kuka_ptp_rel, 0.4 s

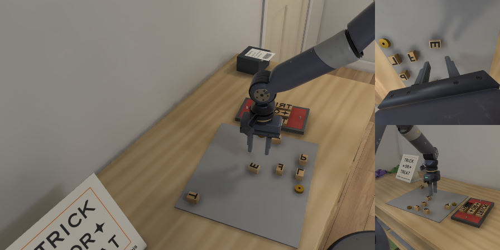R joints -27 51 76 0 54 91, 520 232 865, 0 -1 -100, 90 43 -1, 40. Torso joints 505. Camera 138 851 1553, 58 -52 -63, -71 -70 -7

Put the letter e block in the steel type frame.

PTP_REL {A1 -3.10, A2 1.66, A3 -1.12, A4 0.52, A5 -0.67, A6 15.26}
